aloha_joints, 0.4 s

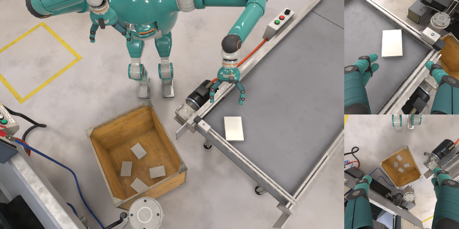R joints 156 54 -70 85 125 -115 -14, 434 -70 1113, 0 0 -100, 0 100 0, 126, tips 0 -75 146, 12 74 147, -12 74 147. L joints 129 103 -87 110 -97 60 -57, 610 386 919, 61 0 -79, -9 -99 -7, 101, tips 0 60 146, 12 -57 147, -12 -57 147. Torso joints 302. Camera 1094 176 1861, -41 -2 -91, 1 100 -3
[2.244, 1.805, -1.525, 1.914, -1.698, 1.048, -0.989, 0.80, 0.000, 0.060, 0.146, 0.012, -0.057, 0.147, -0.012, -0.057, 0.147, 2.714, 0.941, -1.226, 1.482, 2.181, -2.009, -0.245, 1.00, 0.000, -0.075, 0.146, 0.012, 0.074, 0.147, -0.012, 0.074, 0.147, 0.302]

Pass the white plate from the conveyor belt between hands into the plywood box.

[2.170, 1.701, -1.623, 1.725, -1.795, 0.771, -1.017, 0.74, 0.000, 0.055, 0.146, 0.012, -0.055, 0.147, -0.012, -0.055, 0.147, 2.714, 0.941, -1.226, 1.482, 2.182, -2.009, -0.245, 1.00, 0.000, -0.075, 0.146, 0.012, 0.074, 0.147, -0.012, 0.074, 0.147, 0.302]
